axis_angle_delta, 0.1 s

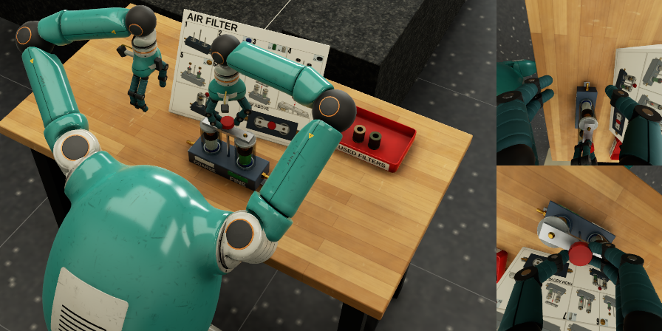R 396 7 1023, 0 0 -100, -50 87 0, 25, tips 0 -22 145, 12 21 146, -12 21 146. L 360 213 1048, 0 -1 -100, 100 0 0, 79, tips 0 49 145, 12 -47 146, -12 -47 146. Base. Camera -652 -660 2337, 55 32 -77, 50 -86 0

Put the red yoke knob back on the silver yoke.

right position: -0.2 0.1 -0.1; rotation: 0.00 0.00 -1.00 28.2; gripper: 1.0; thumb: 0.0 3.6 -2.1; index: 0.0 -3.0 -1.4; middle: 0.0 -3.0 -1.4
left position: 0.0 0.0 0.0; gripper: 7.8; thumb: 0.0 0.0 0.0; index: 0.0 0.1 0.0; middle: 0.0 0.0 0.0
base: 0.0 0.0 0.0
